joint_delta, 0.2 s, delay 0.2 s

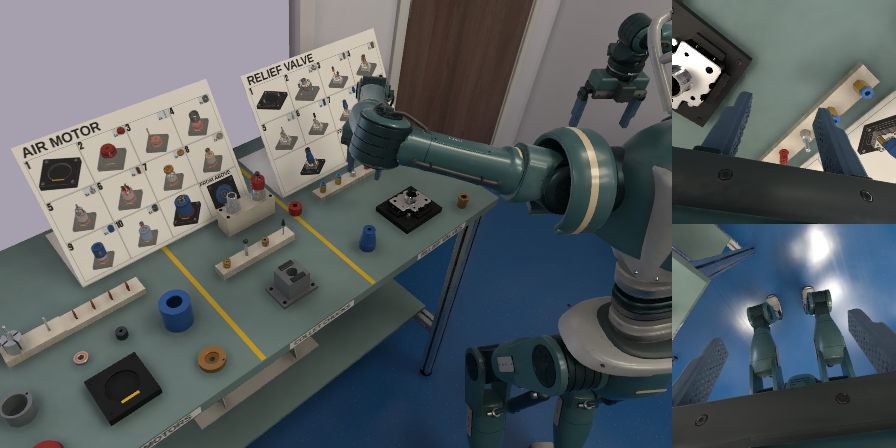R joints 98 20 -76 110 -77 103 -88, 351 -26 242, 0 0 -100, 0 -100 0, 110. L joints -24 104 8 100 -80 73 -15, 382 487 99, 0 0 -100, 47 88 0, 57. Torso joints 407. Base. Camera -625 709 920, 71 -12 -70, -11 -99 5

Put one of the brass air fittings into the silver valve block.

R500500500500500500499500 L483514500460521486633496 B500500500
